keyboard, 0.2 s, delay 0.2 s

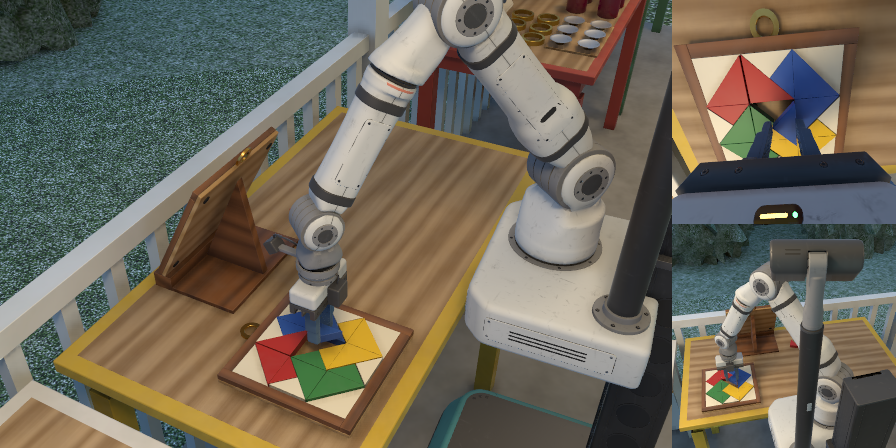R -34 899 911, 0 100 0, 47 -1 88, 33. Base. Camera 960, 0 60 80, 100 1 0

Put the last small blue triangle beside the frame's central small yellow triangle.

> f1 x4
